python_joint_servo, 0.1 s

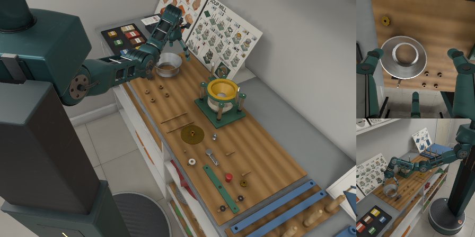R joints 20 57 55 20 -78 150, 677 -173 139, -1 0 -100, -98 -21 1, 148, tips 0 -83 152, 72 42 152, -72 42 152. Torso joints 625. Base. Camera -348 -338 864, 65 8 -76, 13 -99 0
arm.servo_j([0.343, 0.999, 0.955, 0.353, -1.355, 2.621])
arm.gripper.move(0.148)
arm.move_thumb(0.000, -0.083, 0.152)
arm.move_index(0.072, 0.042, 0.152)
arm.move_middle(-0.072, 0.042, 0.152)
torso.move(0.625)
base.move(0.000, 0.000, 0.000)

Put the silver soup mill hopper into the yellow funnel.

arm.servo_j([0.297, 1.030, 0.806, 0.352, -1.226, 2.603])
arm.move_thumb(0.000, -0.084, 0.152)
arm.move_index(0.072, 0.041, 0.152)
arm.move_middle(-0.073, 0.041, 0.152)
